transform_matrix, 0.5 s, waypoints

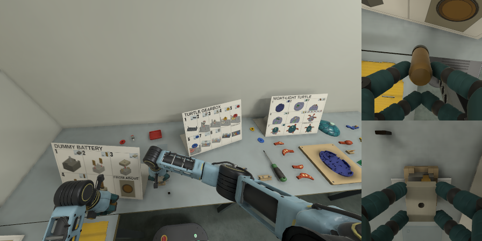R 383 89 60, 0 0 -100, -1 100 0, 27, tips 19 -22 130, 19 22 131, -19 21 131, -19 -22 130. L 250 290 126, 0 0 -100, 10 -99 0, 16, tips 18 15 131, 19 -18 130, -19 -6 127, -19 5 128. Base. Camera 133 -5 742, 70 -6 -72, -8 -100 0
right matrix: -1.000 -0.009 -0.001 0.383 -0.009 1.000 0.001 0.089 0.001 0.001 -1.000 0.060; gripper: 0.027; thumb: 0.019 -0.022 0.130; index: 0.019 0.022 0.131; middle: -0.019 0.021 0.131; ring: -0.019 -0.022 0.130
left matrix: 0.995 0.101 0.004 0.250 0.101 -0.995 -0.001 0.290 0.004 0.002 -1.000 0.126; gripper: 0.016; thumb: 0.018 0.015 0.131; index: 0.019 -0.018 0.130; middle: -0.019 -0.006 0.127; ring: -0.019 0.005 0.128
base: 0.000 0.000 0.000

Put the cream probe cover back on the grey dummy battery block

right matrix: -1.000 0.000 0.001 0.382 0.000 1.000 0.002 0.089 -0.001 0.002 -1.000 0.048; gripper: 0.013; thumb: 0.019 -0.011 0.127; index: 0.019 0.003 0.124; middle: -0.019 0.002 0.124; ring: -0.019 -0.004 0.124
left matrix: 0.995 0.097 0.004 0.250 0.097 -0.995 0.002 0.289 0.005 -0.002 -1.000 0.127; gripper: 0.001; thumb: 0.018 0.002 0.126; index: 0.018 0.004 0.120; middle: -0.019 0.004 0.122; ring: -0.019 -0.005 0.122
base: 0.001 0.000 0.000
